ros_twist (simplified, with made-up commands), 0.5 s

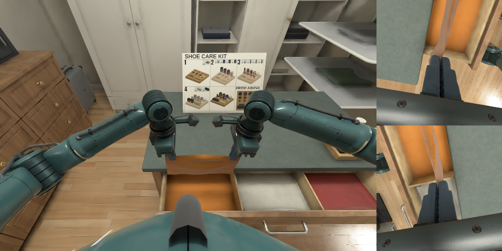R 421 -150 972, 0 10 -99, 100 1 0, 2. L 421 53 973, 0 -11 -99, -100 -1 1, 2. Base. Head 0 45. Camera 111 0 1425, 71 0 -71, 0 -100 0

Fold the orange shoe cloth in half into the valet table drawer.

right_twist: {linear: {x: 0.005, y: -0.001, z: -0.050}, angular: {x: 0.00, y: 0.00, z: 0.00}}
right_gripper: {position: 0.000}
left_twist: {linear: {x: 0.005, y: 0.000, z: -0.049}, angular: {x: 0.00, y: 0.00, z: 0.00}}
left_gripper: {position: 0.000}
cmd_vel: {linear: {x: 0.000, y: 0.000}, angular: {z: 0.000}}
head: {pan: 0.00, tilt: 0.00}
